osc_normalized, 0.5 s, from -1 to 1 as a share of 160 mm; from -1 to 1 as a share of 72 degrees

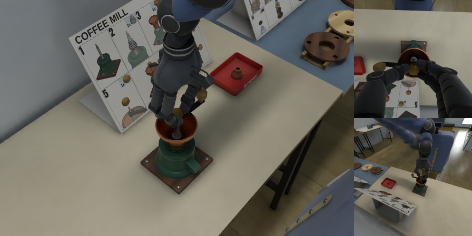R 502 26 211, 0 0 -100, -1 100 0, 14, tips 0 -19 176, 15 16 177, -15 19 177. Camera 103 434 873, 45 -45 -77, -71 -70 0

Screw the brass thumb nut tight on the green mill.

[-0.001, 0.007, 0.000, -0.005, 0.002, -0.599, 1.00, 0.000, 0.000, 0.000, 0.000, 0.000, 0.000, 0.000, 0.000, 0.000]
